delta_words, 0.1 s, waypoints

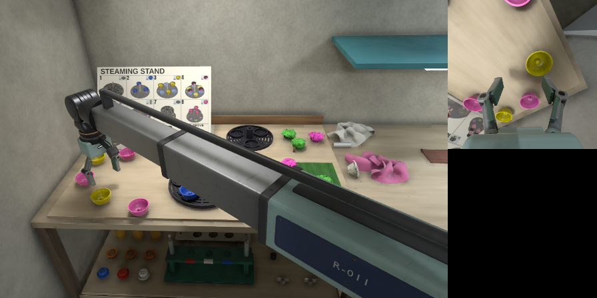R -371 577 758, 0 100 0, -62 0 -78, 73. Base. Camera 1456, -1 55 84, 100 3 0

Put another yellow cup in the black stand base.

R left 8 down 14 near 37 tipaway 0 B500500500
